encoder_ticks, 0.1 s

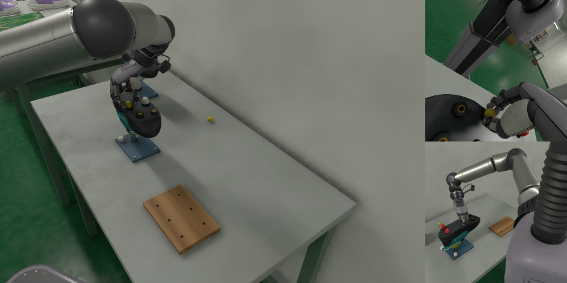R joints 136 62 28 97 144 83 65, 390 -259 184, 0 -1 -100, -60 80 0, 10, tips 12 28 104, 20 49 105, 4 51 105, -9 35 48. Torso joints 777. Base. Camera -194 -743 619, 73 31 -61, 40 -92 2
3594,2748,2368,3151,3688,2987,2789,10,12,28,104,20,49,105,4,51,105,-9,35,48,777,0,0,2048

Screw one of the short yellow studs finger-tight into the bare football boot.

3781,2906,2248,3257,3611,2824,3143,0,14,42,99,18,42,103,5,43,102,-9,35,48,777,0,0,2048
